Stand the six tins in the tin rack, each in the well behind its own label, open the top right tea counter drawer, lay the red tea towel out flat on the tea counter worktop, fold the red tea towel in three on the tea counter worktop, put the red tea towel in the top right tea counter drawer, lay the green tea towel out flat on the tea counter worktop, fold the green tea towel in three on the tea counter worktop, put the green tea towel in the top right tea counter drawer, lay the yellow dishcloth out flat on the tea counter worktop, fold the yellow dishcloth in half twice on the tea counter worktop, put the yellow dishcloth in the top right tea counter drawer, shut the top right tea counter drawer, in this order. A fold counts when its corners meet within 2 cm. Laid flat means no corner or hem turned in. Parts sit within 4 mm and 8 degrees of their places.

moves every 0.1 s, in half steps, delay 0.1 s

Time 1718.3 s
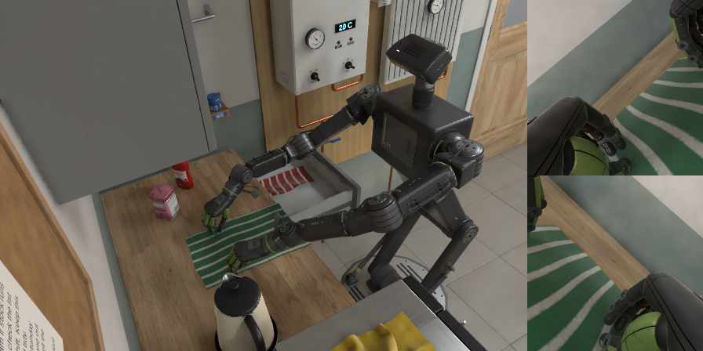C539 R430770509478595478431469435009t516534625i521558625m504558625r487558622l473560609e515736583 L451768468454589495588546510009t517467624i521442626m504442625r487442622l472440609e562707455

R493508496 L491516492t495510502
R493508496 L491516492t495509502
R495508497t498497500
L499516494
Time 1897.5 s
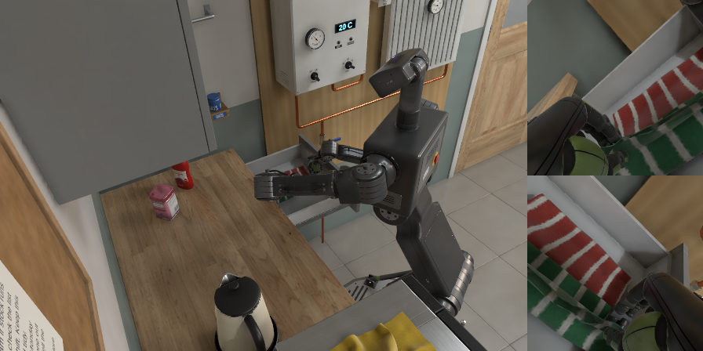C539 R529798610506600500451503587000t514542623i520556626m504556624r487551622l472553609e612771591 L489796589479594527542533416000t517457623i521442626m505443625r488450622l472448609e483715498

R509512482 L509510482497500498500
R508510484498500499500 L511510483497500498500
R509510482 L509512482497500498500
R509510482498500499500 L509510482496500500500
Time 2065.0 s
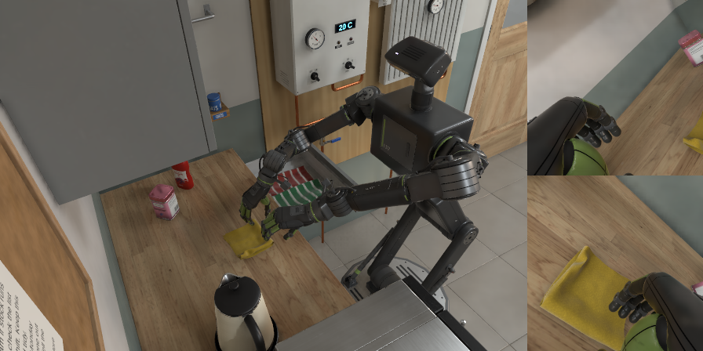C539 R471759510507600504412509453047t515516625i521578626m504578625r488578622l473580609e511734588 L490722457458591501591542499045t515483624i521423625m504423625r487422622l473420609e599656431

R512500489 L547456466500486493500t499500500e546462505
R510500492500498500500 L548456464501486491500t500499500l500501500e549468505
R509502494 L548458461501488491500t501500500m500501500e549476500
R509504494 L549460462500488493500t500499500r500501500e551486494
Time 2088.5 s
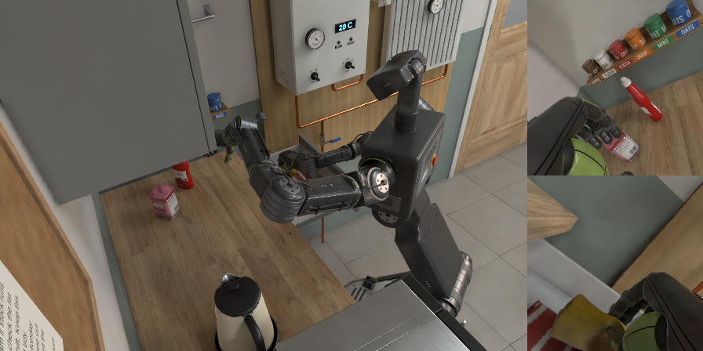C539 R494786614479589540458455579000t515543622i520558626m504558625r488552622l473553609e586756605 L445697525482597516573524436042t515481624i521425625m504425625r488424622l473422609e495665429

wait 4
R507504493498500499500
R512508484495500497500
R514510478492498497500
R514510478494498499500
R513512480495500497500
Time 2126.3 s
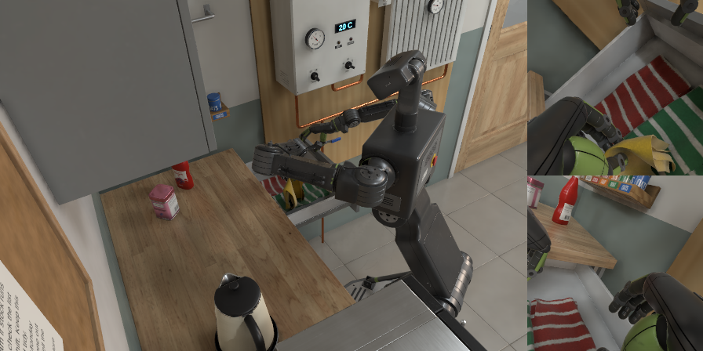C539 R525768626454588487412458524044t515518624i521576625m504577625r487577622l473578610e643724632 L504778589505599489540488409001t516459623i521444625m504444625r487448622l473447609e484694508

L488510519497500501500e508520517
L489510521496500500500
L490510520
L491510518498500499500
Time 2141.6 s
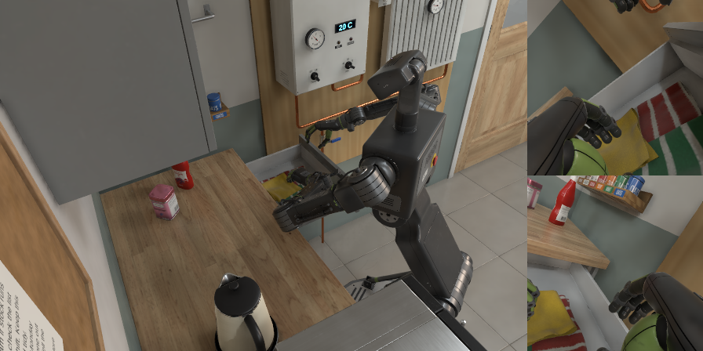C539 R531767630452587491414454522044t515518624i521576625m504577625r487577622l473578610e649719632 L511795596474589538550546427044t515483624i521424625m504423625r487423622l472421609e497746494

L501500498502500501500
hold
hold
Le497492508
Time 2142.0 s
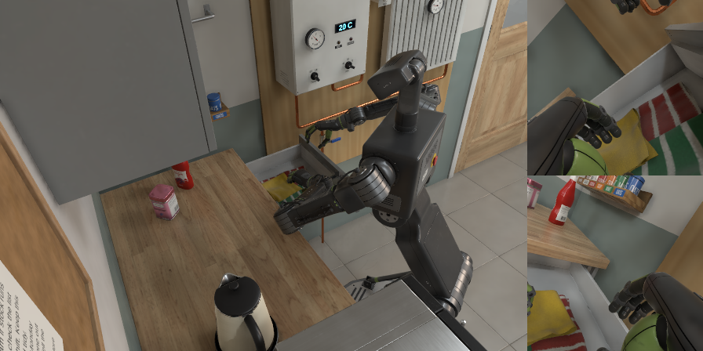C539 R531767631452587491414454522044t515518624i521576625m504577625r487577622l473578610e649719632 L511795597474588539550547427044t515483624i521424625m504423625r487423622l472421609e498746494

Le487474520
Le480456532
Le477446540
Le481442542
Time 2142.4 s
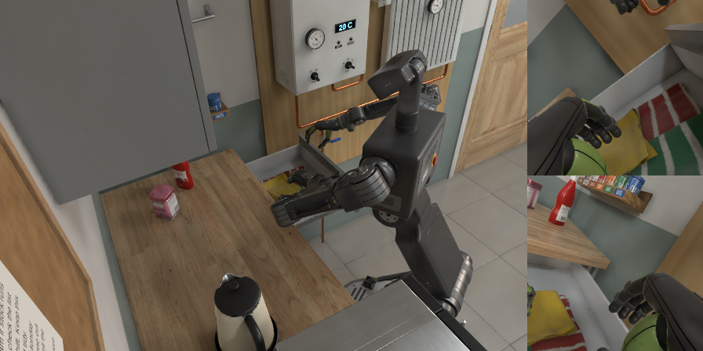C539 R531767631452587491414454522044t515518624i521576625m504577625r488577622l473578610e649719632 L511796597474588539549547427044t515483624i521424625m504423625r487423622l472421609e494738500

L499496497e486442545
Le492442547
Le497448543
hold
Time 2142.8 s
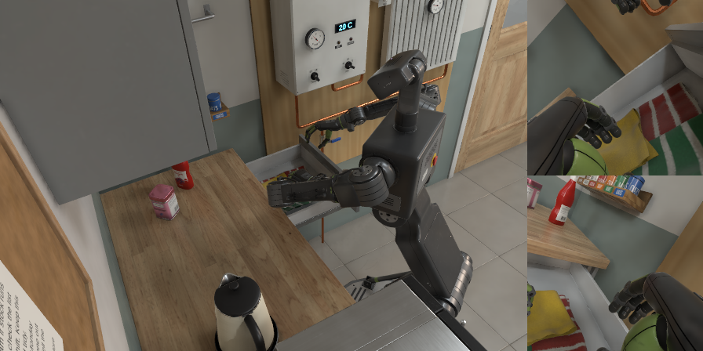C539 R531767631452587491414454522044t515518624i521576625m504577625r487577622l473578610e649719632 L511795596474588539549547427044t515483624i521424625m504423625r487423622l472421609e492726509

hold
hold
L497490482488502497500
L493484465475504494500e477478476
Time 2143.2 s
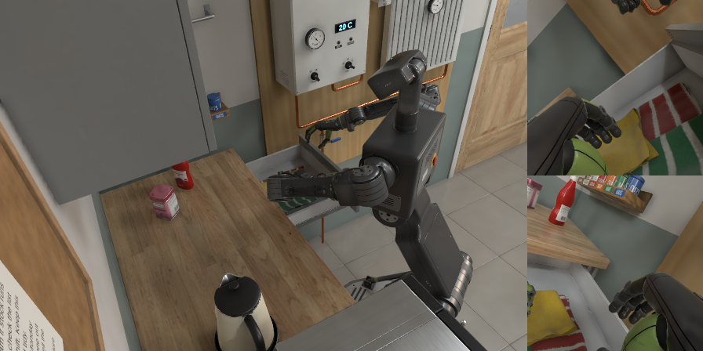C539 R531767631452587491414454522044t515518624i521576625m504577625r487577622l473578610e649719632 L511795595475590536550544425044t515483624i521424625m504423625r487423622l472421609e491724509

L492480460471504494500e475480468
L493482462474504493500e479484470
L496486476484504495500e487488483
hold
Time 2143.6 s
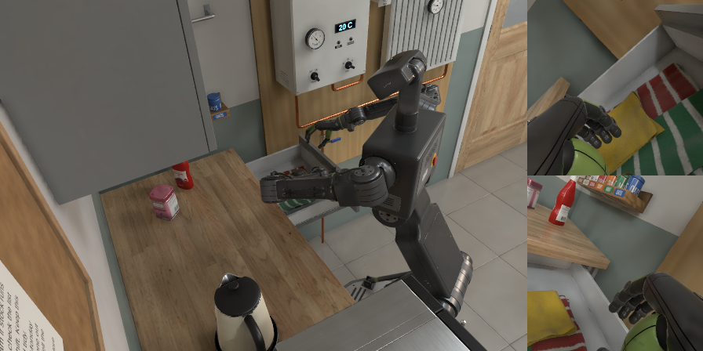C539 R531767630452587491414454522044t515518624i521576625m504577625r487577622l473578610e649719632 L509792587480596520549528417044t515483624i521424625m504423625r487423622l472421609e486721503

hold
hold
hold
L484502495501498506500e503516492
L468506494503494514500e503528483
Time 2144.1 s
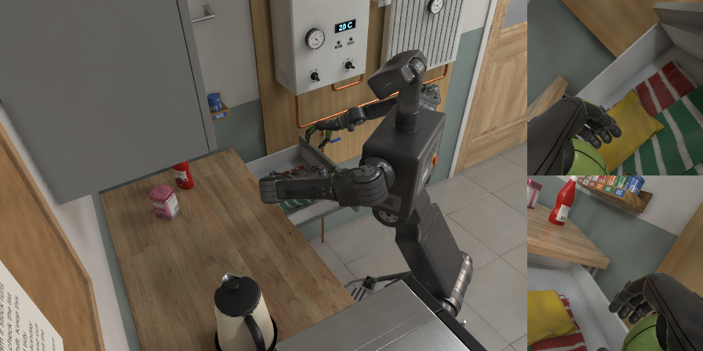C539 R531767631452587491414454522044t515518624i521576625m504577625r488577622l473578610e649719632 L509792588480596520548528417044t515483624i521424625m504423625r487423622l472421609e486722502

L461508495504494517500e504526486
L461508495504494517500e504516493
L461510495504494517500e502508497
L461508495504494517500
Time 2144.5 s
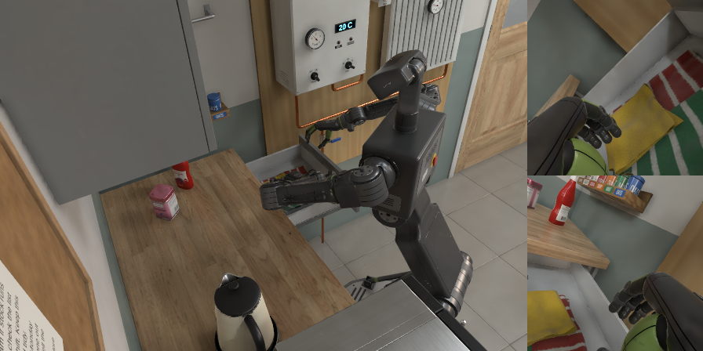C539 R531767631452587491414454522044t515518624i521576625m504577625r488577622l473578610e649718632 L500794587468592521549535420044t515483624i521424625m504423625r487423622l472421609e487725500

L461508495502494515500
L464508494503496514500
L477504495504498509500
hold
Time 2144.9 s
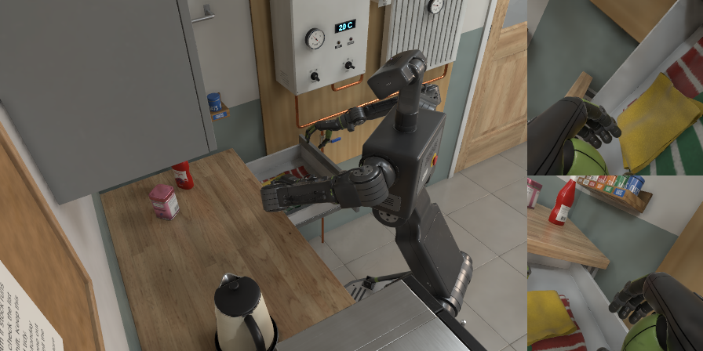C539 R531767631452587491414454522044t515518624i521576625m504577625r487577622l473578610e649719632 L492796586457588522547542423044t515483624i521424625m504423625r487423622l472421609e487727499

hold
hold
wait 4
L496500507
L492502516
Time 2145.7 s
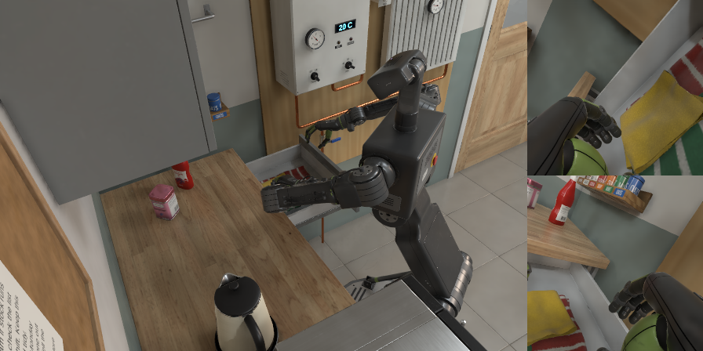C539 R531767631452587491414454522044t515518624i521576625m504577625r487577622l473578610e649718632 L491796586457587522547543423044t515483624i521424625m504423625r487423622l472421609e488727500

L493502519498500499500
L494502517
L493504515
L494506513
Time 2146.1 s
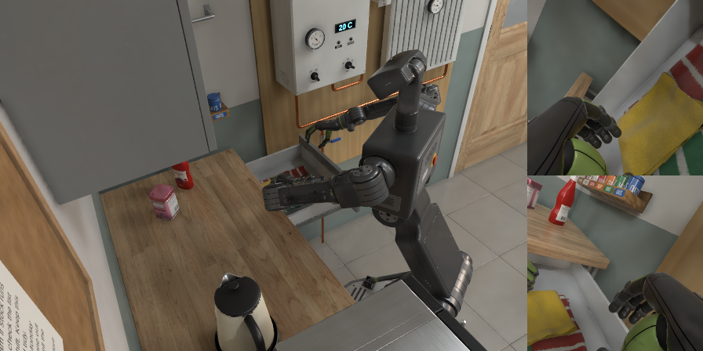C539 R531767631452587491414454522044t515518624i521576625m504577625r487577622l473578610e649718632 L490797591457588521547542422044t515483624i521424625m504423625r487423622l472421609e489728502

L494508513
L495510511
L495512511e510502518
L496512510e511504516
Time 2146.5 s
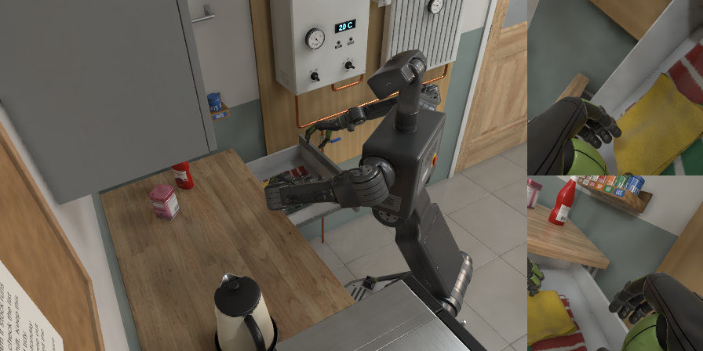C539 R531767631452587491414454522044t515518624i521576625m504577625r488577622l473578610e649719632 L488800594457588521547542422044t515483624i521424625m504423625r487423622l472421609e491729505

L499508506
hold
hold
L500496496
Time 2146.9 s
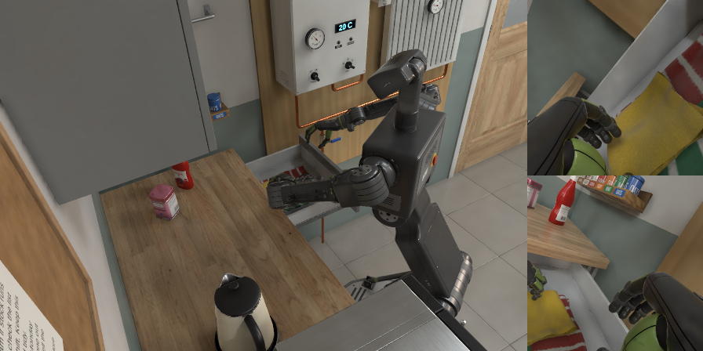C539 R531767631452587491414454522044t515518624i521576625m504577625r488577622l473578610e649718632 L488802595457588521547542422044t515483624i521424625m504423625r487423622l472421609e492730506

hold
L501496494
L503496492499500502500
L503494492
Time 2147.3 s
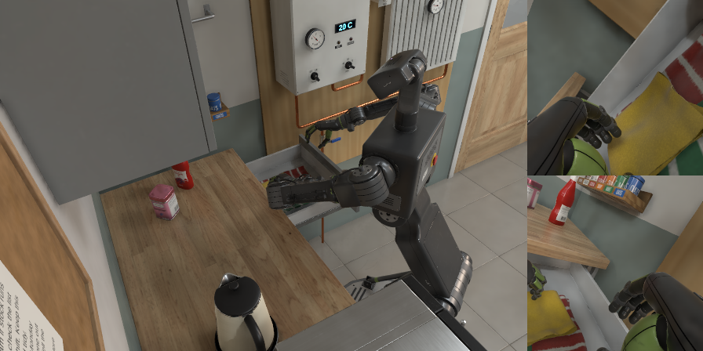C539 R531767631452587491414454522044t515518624i521576625m504577625r488577622l473578610e649718632 L488801595457588521547542422044t515483624i521424625m504423625r487423622l472421609e492730505

L503496492502500501500
hold
hold
L502498497
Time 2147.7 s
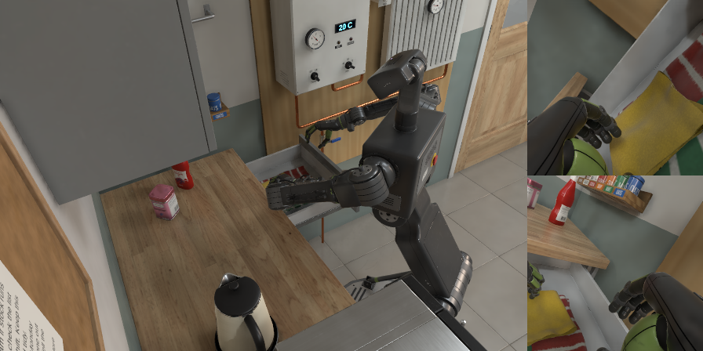C539 R531767631452587491414454522044t515518624i521576625m504577625r487577622l473578610e649718632 L488801594456587521547542423044t515483624i521424625m504423625r487423622l472421609e491730505

L502500497
L499502497
L499504497
L501506498
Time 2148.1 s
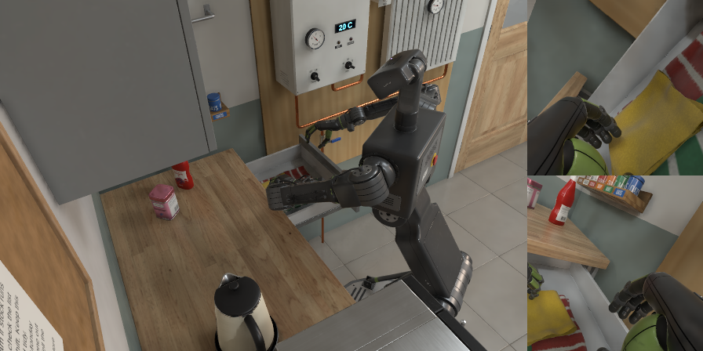C539 R531767631452587491414454522044t515518624i521576625m504577625r487577622l473578610e649718632 L488802594456587521547542423044t515483624i521424625m504423625r487423622l472421609e492730505

L501506498
hold
hold
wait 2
L499502497
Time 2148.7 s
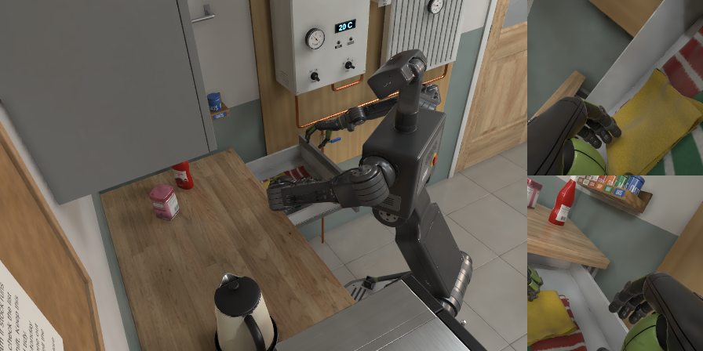C539 R531767631452587491414454522044t515518624i521576625m504577625r488577622l473578610e649718632 L488803594456587521547542423044t515483624i521424625m504423625r487423622l472421609e492731505

hold
L498502499
hold
L498498496
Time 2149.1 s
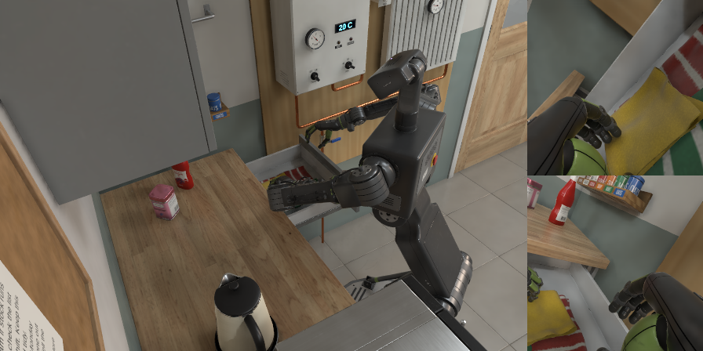C539 R531767631452587491414454522044t515518624i521576625m504577625r488577622l473578610e649718632 L488804594456587521547542423044t515483624i521424625m504423625r487423622l472421609e492731505

L496498495
L494498494
L494498494
L494498494
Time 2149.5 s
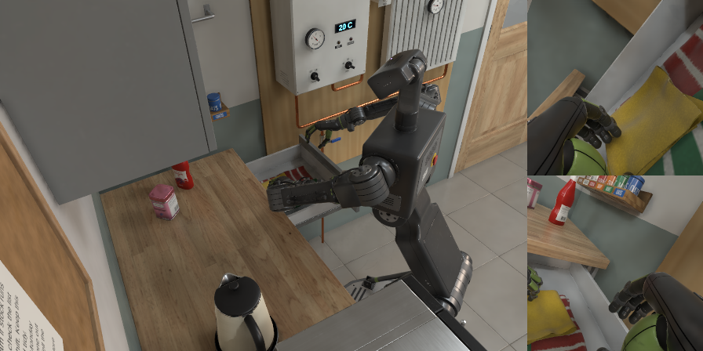C539 R531767631452587491414454522044t515518624i521576625m504577625r488577622l473578610e649718632 L487804593456587521547542423043t515482624i521424625m504423625r487423622l472421609e492731504

hold
L499498497
hold
hold
L500484496498500499500
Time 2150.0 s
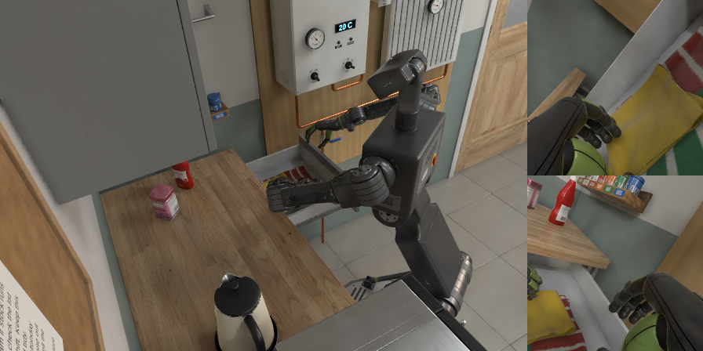C539 R531767631452587491414454522044t515518624i521576625m504577625r488577622l473578610e649718632 L486804593456587521547542423043t515482624i521424625m504423625r487423622l472421609e492731504

L501472494495502497500t500499500r500504500l500504500e486474500
L505474492491504492500t500495500i500502500m500501500r500506500l500505500
L512488489489506488500t500497500i500503500m500504500r500503500l500503500
L519494484486508484500t500497500i500502500m500501500r500503500l500503500
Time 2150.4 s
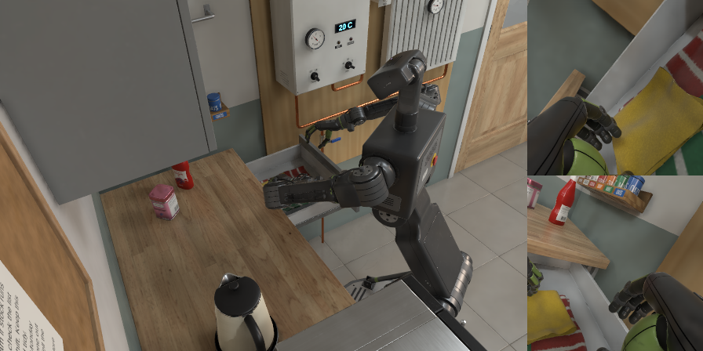C539 R531767631452587491414454522044t515518624i521576625m504577625r487577622l473578610e649719632 L488800592462591517547535419039t515479624i521426625m504425625r487428622l472425609e488726503

L524496480485508483500t500498500i500503500m500504500r500501500l500501500
L524496480485508483500t500497500i500501500m500501500
L521502482483508485500t500493499i500503500m500502500r500502500l500502500
L518510483483508485500t499500500i500499500m500500501e496480507
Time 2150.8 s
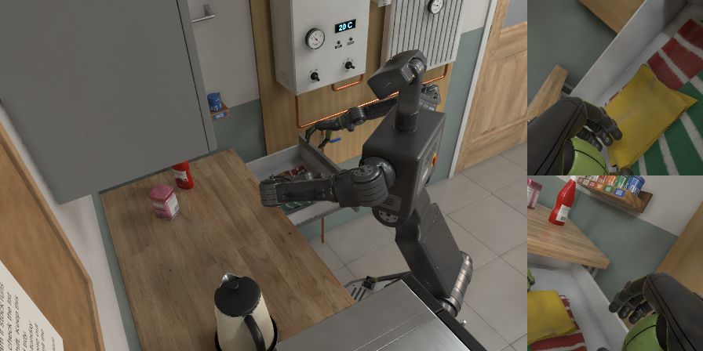C539 R531767631452587491414454522044t515518624i521576625m504577625r487577622l473578610e649719632 L493800587473596508545520413033t516476624i521428625m504427625r487429622l472427609e486722501

L517516485485508486500t500497499i500502500m500502500e497482508
L509510489491506492500t500501500i500502500m500503500
L503502495t500497500i500502500m500501500
Lt500494499i500503499m500501499
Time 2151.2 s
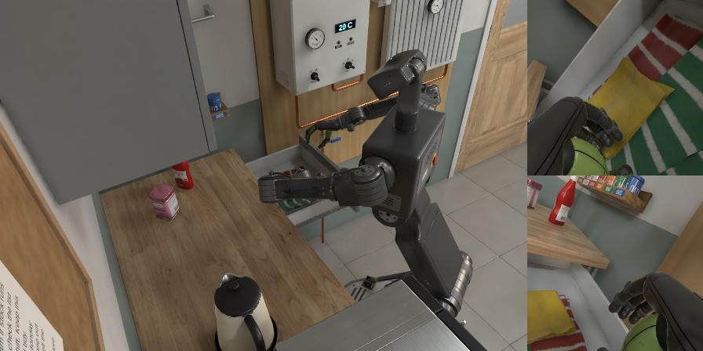C539 R531767631452587491414454522044t515518624i521576625m504577625r488577622l473578610e649718632 L496803585480598502542510410029t515474624i521430625m504430625r487431622l472429610e486719502

Lt500500501i501500500m500501500
Lt500503501i500498501m500500501
L501500498i500500501m500501501
L501502498i500501500m500501500
L501502498
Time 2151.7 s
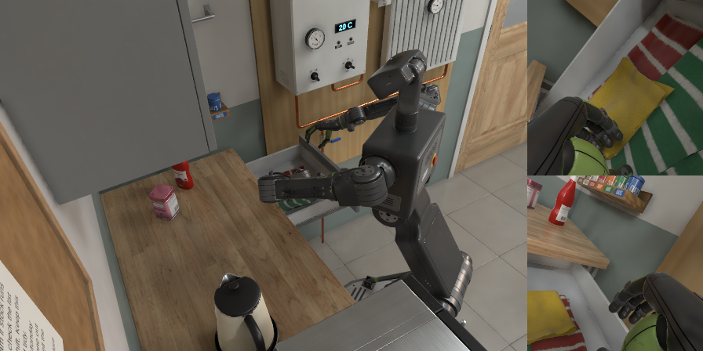C539 R531767631452587491414454522044t515518624i521576625m504577625r488577622l473578610e649718632 L496803585480598502542510410029t515474624i521430626m504430626r487431622l472429610e486719502

L500502500
hold
L501502498e503514495
L499502497e504522493
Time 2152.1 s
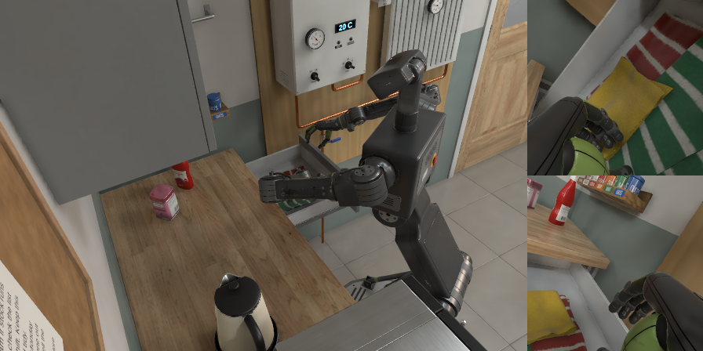C539 R531767631452587491414454522044t515518624i521576625m504577625r488577622l473578610e649718632 L496804586480598502542510410028t515475625i521431625m504431625r487431622l472429610e486721502

L499502497500498500500e503518492
L501502498
L501502498
L500500500
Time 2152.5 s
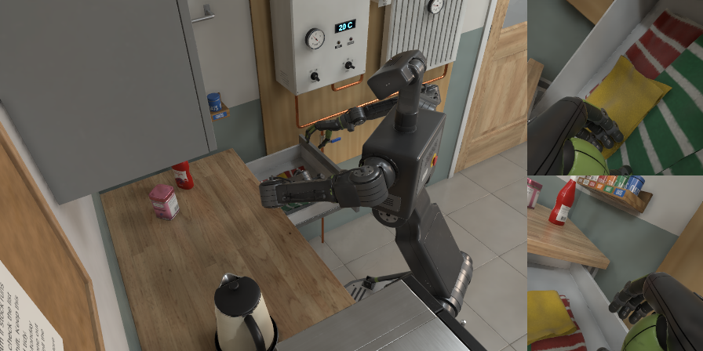C539 R531767631452587491414454522044t515518624i521576625m504577625r488577622l473578610e649719632 L495805586480598502543510410028t515475625i521431625m504431625r487431622l472429610e486723501

L501502498
L501502498
L499502497
L499502497
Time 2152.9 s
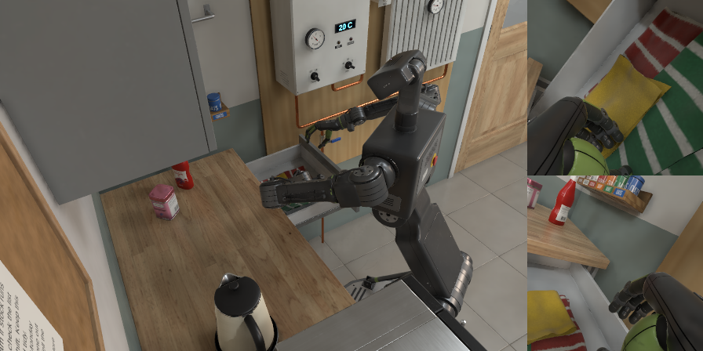C539 R531767631452587491414454522044t515518624i521576625m504577625r487577622l473578610e649719632 L495806586480598502543510410028t515475625i521431625m504431625r487431622l472429610e487724501

hold
L501502498
L501502498
L502502497
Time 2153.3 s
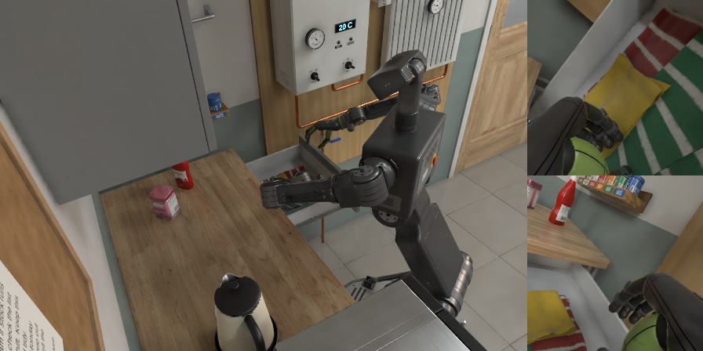C539 R531767631452587491414454522044t515518624i521576625m504577625r487577622l473578610e649719632 L495806586480598502543510410029t515475624i521431625m504431625r487431622l472429610e487725501

L500502496
L501498498t500501500
hold
hold
L499498497t501501500
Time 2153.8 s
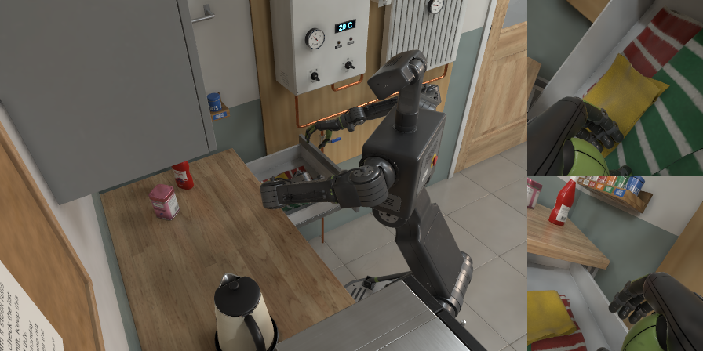C539 R531767631452587491414454522044t515518624i521576625m504577625r487577622l473578610e649719632 L495806586480598502543510410029t515475624i521431625m504431625r487431622l472429610e487725501

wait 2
L500498496505500503500
L501498494511500505500
L503496495511500505500
L502496497510500504500t500503500i500498500m500498500r500498500l500498500
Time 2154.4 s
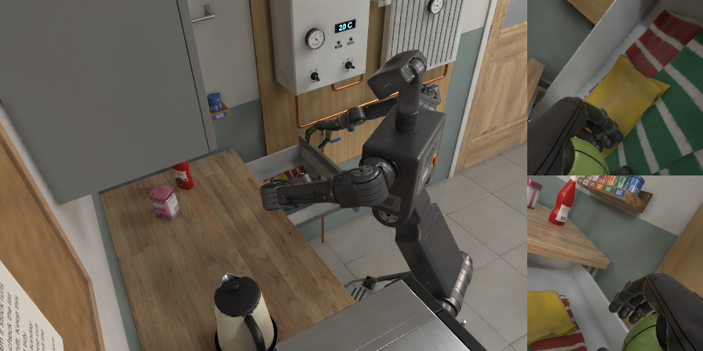C539 R531767631452587491414454522044t515518624i521576625m504577625r488577622l473578610e649719632 L495806586478597506542515411029t515475624i521431625m504431625r487431622l472429610e487726499

hold
L500498500t500503500
L499498502502500501500
L498498499500500500500
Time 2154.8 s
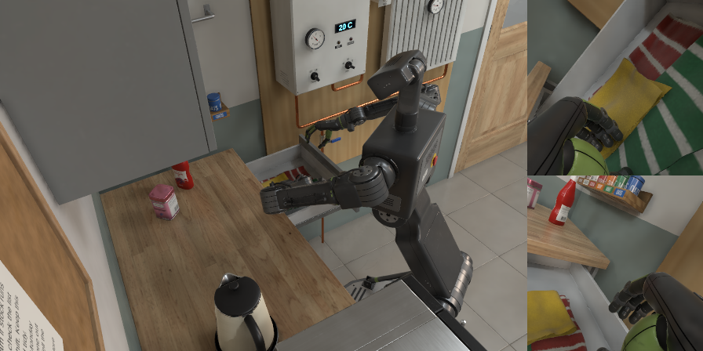C539 R531767631452587491414454522044t515518624i521576625m504577625r487577622l473578610e649719632 L495806586477597509542519411033t515477624i521430625m504429626r487429622l472427610e487727498

L498500499495500497500
L498502499490500496500
L500502500489500495500
L500502500489500495500
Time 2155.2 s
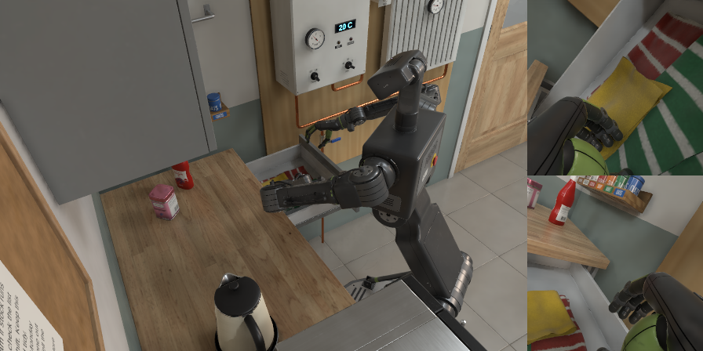C539 R531767631452587491414454522044t515518624i521576625m504577625r488577622l473578610e649719632 L495806586479598505543514411033t515478624i521430625m504429626r487429622l472427609e487726501

Lt501501501
L499498497498500499500
L499500497501496498500
L499500497500490500500
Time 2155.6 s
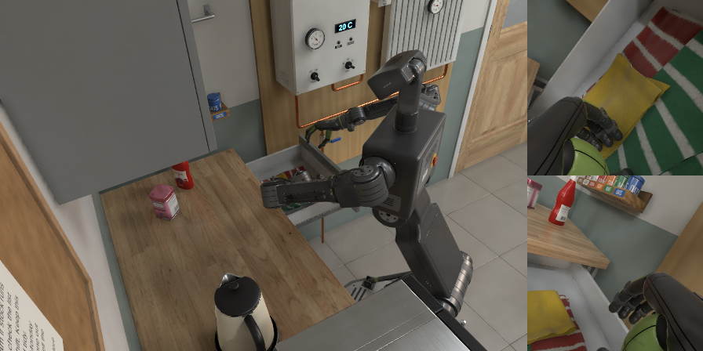C539 R531767631452587491414454522044t515518624i521576625m504577625r488577622l473578610e649719632 L495806586481598500543509410033t515478625i521430625m504429626r487429622l472427610e487725502

L499500497500488500500t500500501
L498500496500488500500t501500500
L498500496502488501500t501500500
L498500496502488501500i499499501
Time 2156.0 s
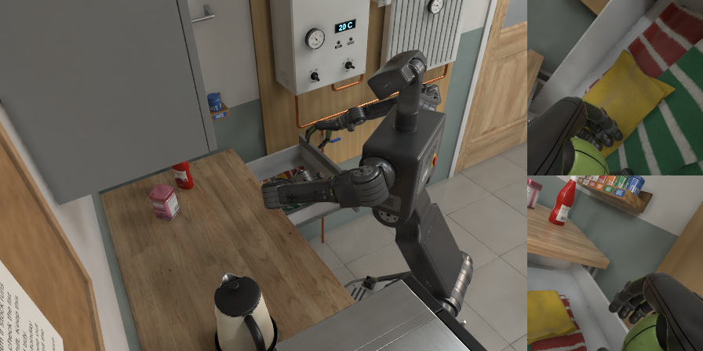C539 R531767631452587491414454522044t515518624i521576625m504577625r487577622l473578610e649719632 L495806586481598499551509414033t515477625i521430625m504429626r487429622l472427610e488726503

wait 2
Lt500500499
hold
L499498497i501500500
L499484497e495486504
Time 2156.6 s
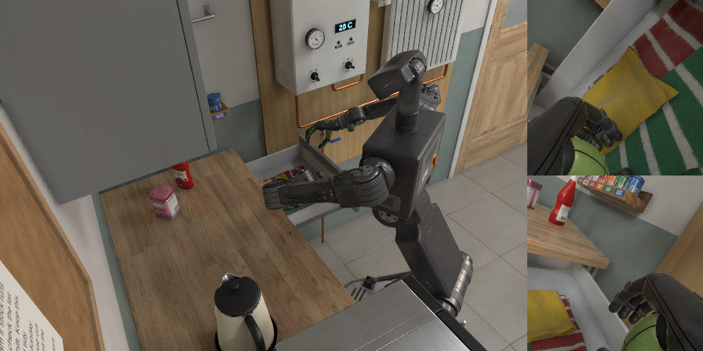C539 R531767631452587491414454522044t515518624i521576625m504577625r488577622l473578610e649719632 L495806586481598498554509416033t515477624i520429626m504429626r487429622l472427609e489727503

L501468498t500501500i501499499r500499500e492478505
L504468500504500500500m500499500l501499500e494486499
L508476505511498502500i500498500m500498500r500499500l501498500e498498496
L518482513515498502500r500499500
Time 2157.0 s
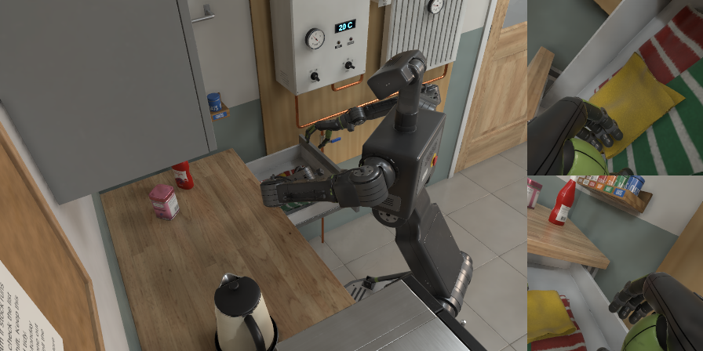C539 R531767631452587491414454522044t515518624i521576625m504577625r488577622l473578610e649719632 L495801587480598501554511417034t515478624i522429625m504429626r487428622l473426610e487724502

L525484520515500502500t500502500r500498500l500498500
L531488526515500502500i500499500m500499500
L531490529515500502500t500502501i500498500m500498500r500498500l500498500
L531494529515500502500
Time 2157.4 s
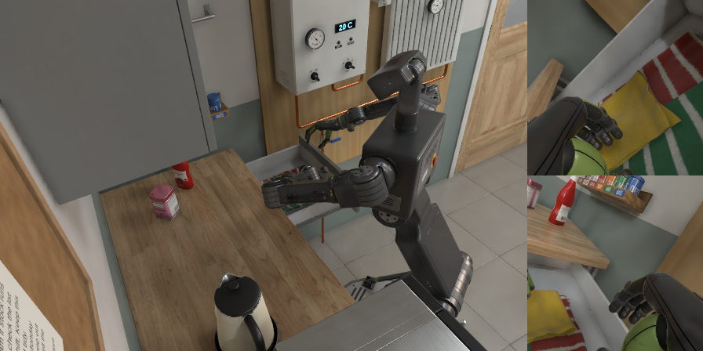C539 R531767631452587491414454522044t515518624i521576625m504577625r488577622l473578610e649719632 L500799592479597511554521419038t515479624i521427626m504427626r487426622l473424610e490727505

L526496526515498502500t500502500i500498500m500498500r500498500l500498500e519516519
L527498524515498502500e520514522
L526500523513500501500t500502500i500498500m500498500r500498500l500498500
L525500525513500501500
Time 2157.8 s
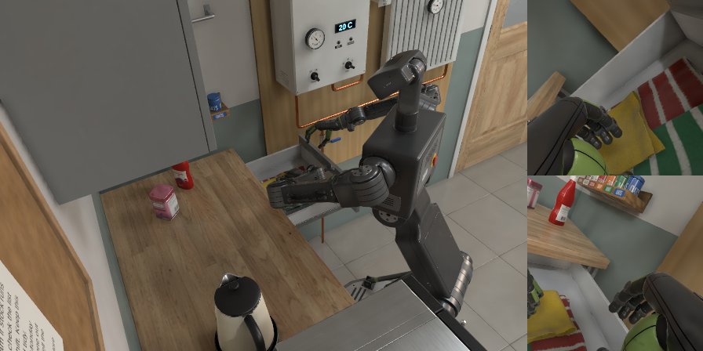C539 R531767631452587491414454522044t515518624i521576625m504577625r487577622l473578610e649719632 L506798599477595521555531422042t515481624i521424626m504425626r487424622l473422610e494731508

L522500525513500501500t500502500i500498500m500498500r500498500l500498500
L523504524513500501500
L521506523513500501500
L515502514
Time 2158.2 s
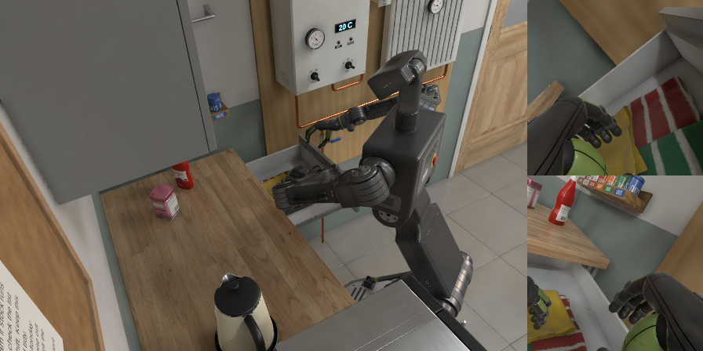C539 R531767631452587491414454522044t515518624i521576625m504577625r488577622l473578610e649719632 L511799605476592530554538425046t514483624i521422626m504422626r487422622l473420610e499736511

hold
hold
hold
L511488486491502499500
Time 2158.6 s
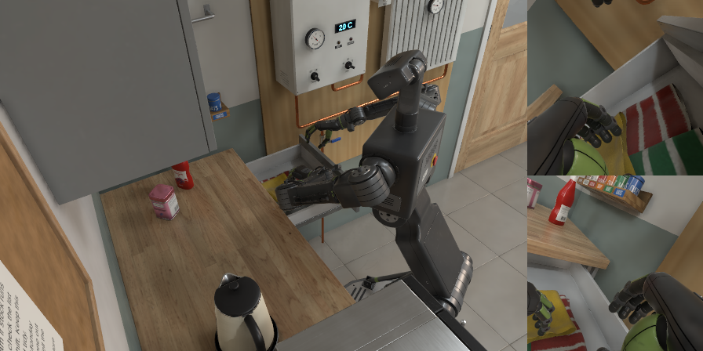C539 R531767631452587491414454522044t515518624i521576625m504577625r488577622l473578610e649719632 L512800606476592532554540426046t514484624i521422626m504422626r487422622l473420610e499736511

L524476473482506498500e485472505
L529474469478508498500e485466509
L530482471475510499500e490468513
L529486476471510501500
